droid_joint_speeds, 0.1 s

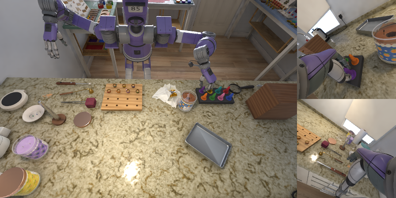R joints 110 119 -36 121 109 -86 18, 297 -437 207, 0 0 -100, 99 -12 0, 96, tips 15 -12 123, 21 106 124, 4 106 125, -13 107 122. L joints 99 85 -53 121 58 -89 69, 476 421 55, 2 3 -100, -79 -61 -4, 13, tips 15 -32 125, 24 -62 126, 6 -58 125, -10 -43 56. Torso joints 330. Base. Camera 1003 16 694, -57 6 -82, 5 100 4

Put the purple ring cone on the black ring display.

[0.00, 0.00, 0.00, 0.00, 0.00, 0.00, 0.00, 0.00, 0.000, 0.000, 0.000, 0.000, 0.000, 0.000, 0.000, 0.000, 0.000, 0.000, 0.000, 0.000, 0.19, -0.07, 0.20, -0.04, 0.17, -0.32, -0.16, 0.64, 0.000, 0.047, 0.001, 0.001, -0.056, 0.000, -0.002, -0.053, 0.001, 0.000, -0.010, 0.010, 0.000, 0.000, 0.000, 0.00]
